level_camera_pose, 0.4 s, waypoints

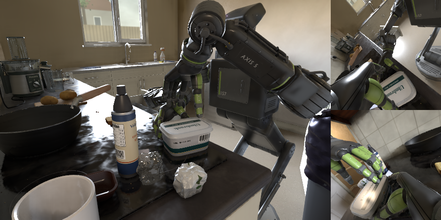R 35 233 533, 34 41 -85, -92 -6 -39, 95, tips 15 -7 124, 21 106 123, 4 98 126, -12 97 122, -28 98 106. L 55 157 500, 1 100 -3, 39 -3 -92, 96, tips 15 12 123, 21 -106 124, 4 -106 125, -13 -107 122, -28 -104 102. Camera 445, -1 31 95, 100 2 0
R509558383534541415408494461095t500500500i500500500m500500500r500500500l500500500 L514539375501600497539497408096t500500500i500500500m500500500r500500500l500500500

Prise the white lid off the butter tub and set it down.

R509558383534541415408494461080t500506501i500499500m500495500 L514551375502600494538493408096
